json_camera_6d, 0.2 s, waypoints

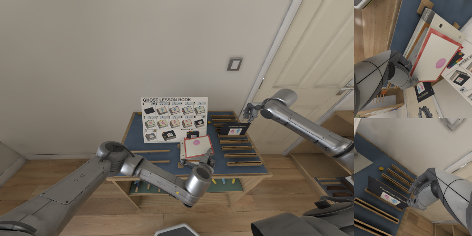R 435 4 725, 0 75 66, -2 -66 75, 18, tips 16 34 134, 25 68 135, 6 68 135, -12 69 131. L 176 180 633, 50 -61 62, -11 -75 -65, 0, tips 17 -42 134, 25 -59 135, 6 -57 135, -11 -46 60. Base. Head -12 41. Camera 1461, 0 -75 -66
{"right": {"position": [0.435, 0.004, 0.725], "rotation": [-1.000, 0.015, -0.018, -0.023, -0.661, 0.750], "gripper": 0.018, "thumb": [0.016, 0.034, 0.134], "index": [0.025, 0.068, 0.135], "middle": [0.006, 0.068, 0.135], "ring": [-0.012, 0.069, 0.131]}, "left": {"position": [0.176, 0.180, 0.633], "rotation": [-0.861, -0.257, 0.438, -0.107, -0.752, -0.650], "gripper": 0.000, "thumb": [0.017, -0.042, 0.134], "index": [0.025, -0.059, 0.135], "middle": [0.006, -0.057, 0.135], "ring": [-0.011, -0.046, 0.060]}, "base": [0.000, 0.000, 0.000], "head": [-0.205, 0.724]}

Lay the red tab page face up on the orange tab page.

{"right": {"position": [0.435, 0.004, 0.725], "rotation": [-1.000, 0.015, -0.018, -0.023, -0.662, 0.750], "gripper": 0.018, "thumb": [0.016, 0.033, 0.134], "index": [0.025, 0.068, 0.135], "middle": [0.006, 0.068, 0.135], "ring": [-0.012, 0.069, 0.131]}, "left": {"position": [0.175, 0.183, 0.635], "rotation": [-0.862, -0.257, 0.438, -0.106, -0.752, -0.651], "gripper": 0.000, "thumb": [0.012, -0.058, 0.127], "index": [0.024, -0.051, 0.132], "middle": [0.006, -0.050, 0.131], "ring": [-0.011, -0.046, 0.061]}, "base": [0.000, 0.000, 0.000], "head": [-0.205, 0.724]}
